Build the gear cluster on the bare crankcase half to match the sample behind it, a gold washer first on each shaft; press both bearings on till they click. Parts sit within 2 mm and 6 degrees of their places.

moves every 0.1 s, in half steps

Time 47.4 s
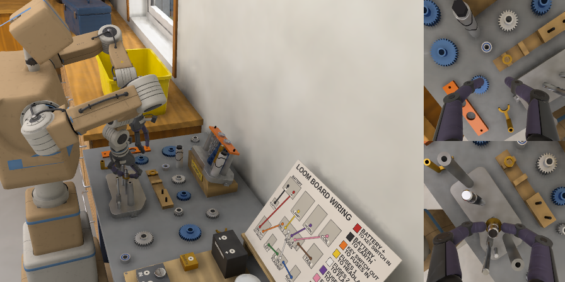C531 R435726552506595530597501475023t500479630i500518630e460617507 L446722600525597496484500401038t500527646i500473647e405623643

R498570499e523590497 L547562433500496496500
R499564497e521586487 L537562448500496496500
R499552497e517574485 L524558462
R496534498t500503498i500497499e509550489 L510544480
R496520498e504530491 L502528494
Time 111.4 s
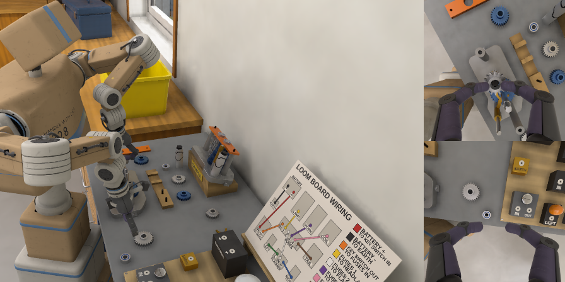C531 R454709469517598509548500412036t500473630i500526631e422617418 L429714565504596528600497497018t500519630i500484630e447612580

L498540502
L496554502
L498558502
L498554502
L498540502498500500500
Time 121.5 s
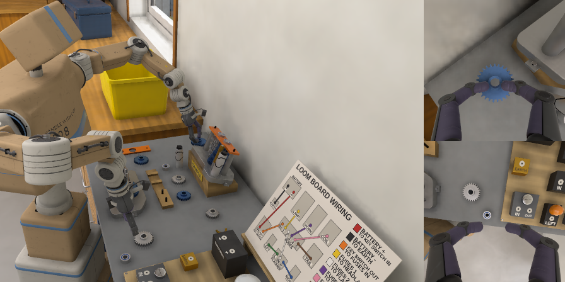C531 R454708470517598509548500412036t500473630i500526631e422617418 L500730640540591491478500403019t500519631i500484631e426637661

L470414443500514500500
L460430424500520502500
L456442410500524502500
L454452406500524502500
L451458401500526502500
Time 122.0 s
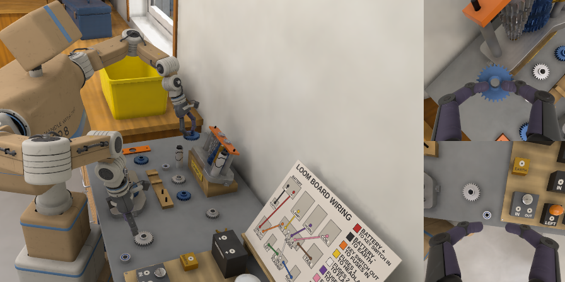C531 R454709470517598509548500412036t500473630i500526631e422617418 L492715624538591485464500407019t500519631i500484631e423630663

L449464401500526502500e524478479
L449468397498526500500e529474473
L447472399498526502500
L449474399498528502500
L449476399500528500500
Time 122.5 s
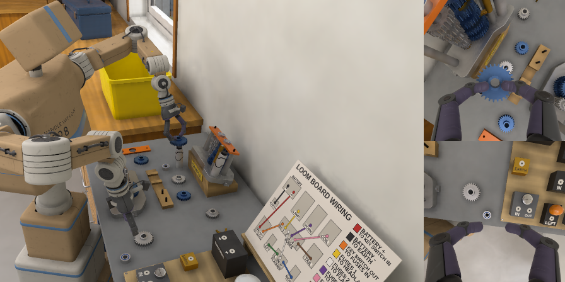C531 R454708469517598509548500412036t500473630i500526631e422617418 L478706596533591476442500419019t500519631i500484631e430624657

L449478399500526500500
L449480399500526502500e548472440
L447482397498526502500e547470433
L449482399498526500500e544472425
L449482399498528500500
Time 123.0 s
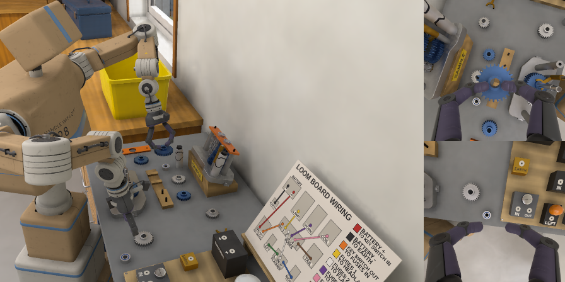C531 R454709469517598509547500412036t500473630i500526631e422617418 L466702570527591469425500434019t500519631i500484631e441617641

L449484399500528500500
L449486401500526500500
L449488401500526500500
L447490399498526500500e522488403
L449492401498526500500e514488404
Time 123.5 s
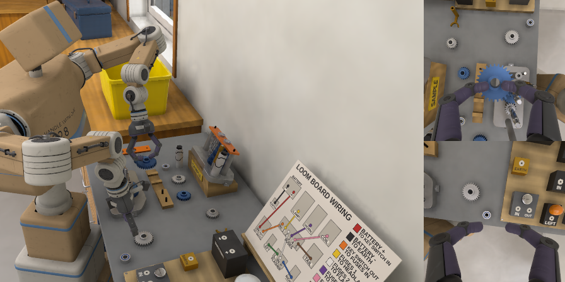C531 R454709469517598509547500412036t500473630i500526631e422617418 L453700544519592464411500454019t500519631i500484631e450613616

L447492399498528500500
L449492401500526500500
L449496403500526500500
L449500403498526500500
L454506414498524500500
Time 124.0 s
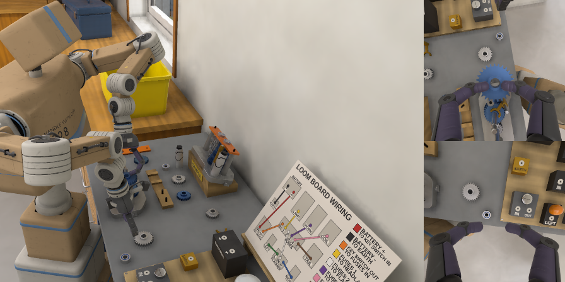C531 R454709469517598509548500412036t500473630i500526631e422617418 L441700518510592461403500476019t500519631i500484631e450613591

L462510432498518500500
L476514460498512500500
L488516483
L498510498
hold
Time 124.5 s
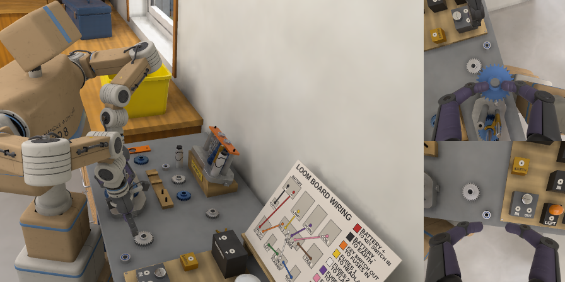C531 R454709469517598509548500412036t500473630i500526631e422617419 L435704507506592460401500485019t500519631i500484631e449617580

hold
hold
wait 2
L496496504
L497496508
hold
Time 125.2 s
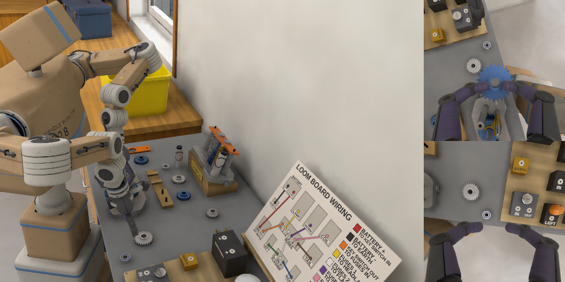C531 R454709469517598509548500412036t500473630i500526631e422617418 L435704507506591460401499485019t500519631i500484631e450617581

hold
hold
hold
B500501506
B499503519
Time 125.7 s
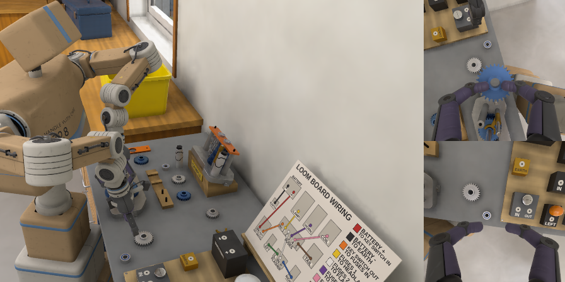C531 R454709470517598510548500413036t500473630i500526631e423617419 L436704508506592460401500484019t500519631i500484631e449617582

B498505535
B497507550
B497509561
B496511570
B496511575
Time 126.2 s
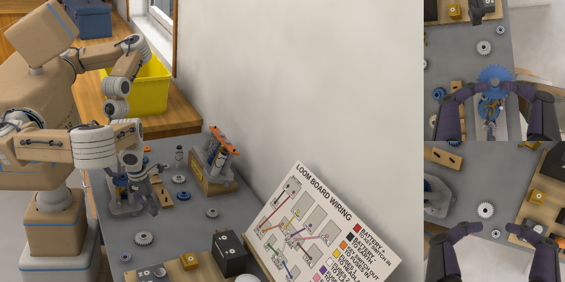C531 R464709493515598513565500424036t500473630i500526631e442617434 L438704527514591462407499464019t500519631i500484631e438617600

B496511576
B496511575
B496511570
B496509560
B497507547
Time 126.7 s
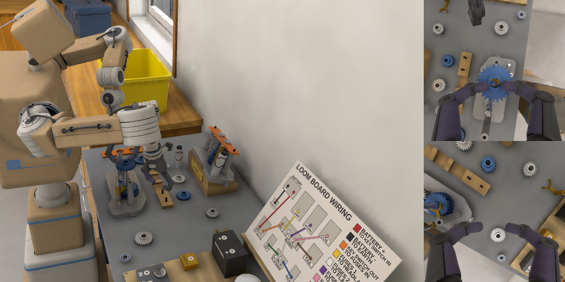C531 R469709520512598516580500441036t500473630i500526631e462617460 L436704547522591466417499444019t500519631i500484631e418617619

B498505533
B499503518
hold
hold
R518506503503500499500 L499504497 B500500500
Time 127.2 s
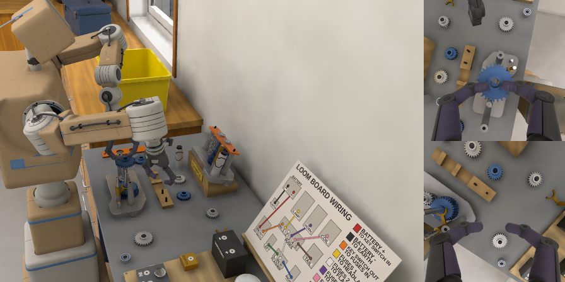C531 R470709527511598517584500446036t500473630i500526631e466617468 L435704552524591468421500439019t500519631i500484631e412617623

R541514506506500496500 L499514497501502498500
R565526510507502494500 L500516500
R584534511509502493500 L497512501
R594540513510502491500 L497504501
R597542512513502490500
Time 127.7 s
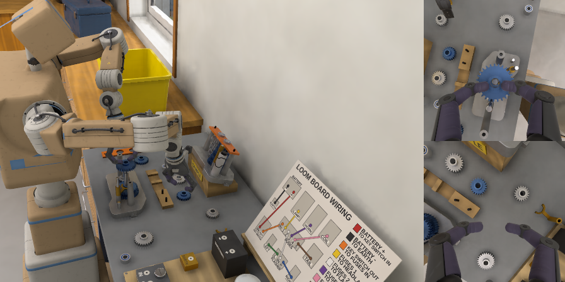C531 R490717530515596523583500445036t500473630i500526631e468625466 L435708552525591468420500440019t500519631i500484631e413619623

R594546513513502490500
R590550512512502492500
R586556512510502491500
R582560512510502491500
R563560509508502490500
